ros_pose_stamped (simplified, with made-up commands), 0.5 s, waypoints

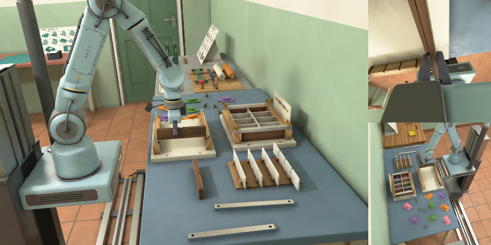R 409 79 102, -1 0 -100, -1 -100 1, 13. Base. Camera 409 -1046 603, 3 92 -39, 100 -6 -7
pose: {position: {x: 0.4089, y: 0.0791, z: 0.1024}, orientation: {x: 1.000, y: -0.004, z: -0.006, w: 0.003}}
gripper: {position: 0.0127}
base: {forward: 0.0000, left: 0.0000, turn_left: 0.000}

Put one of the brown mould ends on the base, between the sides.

pose: {position: {x: 0.4096, y: 0.0784, z: 0.0922}, orientation: {x: 1.000, y: 0.000, z: -0.001, w: -0.001}}
gripper: {position: 0.0000}
base: {forward: 0.0000, left: 0.0004, turn_left: 0.000}
